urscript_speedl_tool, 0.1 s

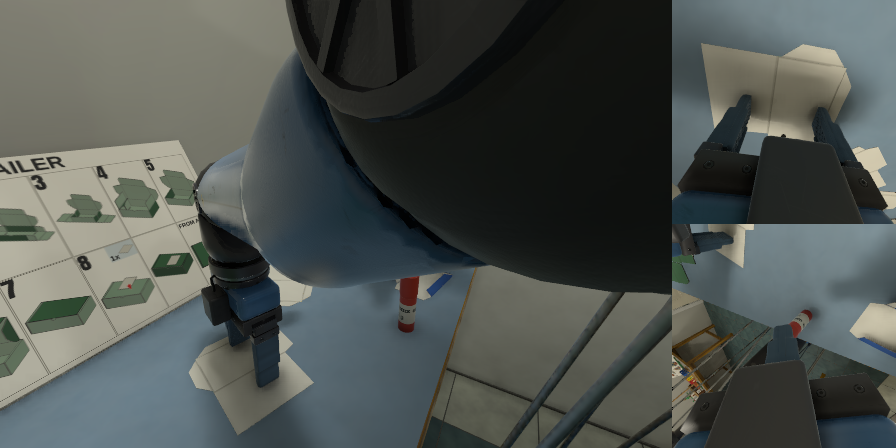R 82 195 432, -17 84 -52, 25 55 80, 0. L -118 306 325, -3 100 3, -64 -4 77, 76. Base. Camera 321, -1 35 94, 100 2 0

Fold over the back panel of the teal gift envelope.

speedl(in_tool([0.000, 0.000, 0.000, 0.00, 0.00, 0.00]), a=5) # right
rq_move(252) # right
speedl(in_tool([-0.032, -0.082, -0.003, 0.00, 0.00, 0.00]), a=5) # left
rq_move(48) # left
set_base([0.000, 0.000, 0.00])
